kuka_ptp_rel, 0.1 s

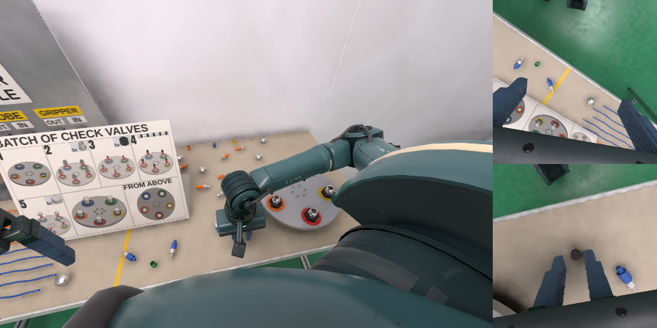R joints 55 50 -84 132 -121 89 -77, 289 -161 30, 0 0 -100, 38 93 0, 24. L joints 104 51 -83 132 -72 97 -97, 312 164 266, 0 0 -100, 0 100 0, 110. Torso joints 452. Base. Head -34 45. Camera 97 -46 533, 59 -40 -70, -56 -83 0

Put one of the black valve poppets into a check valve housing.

R: PTP_REL {A1 -0.18, A2 -0.13, A3 -0.15, A4 -0.29, A5 -0.29, A6 -0.20, A7 -0.08}
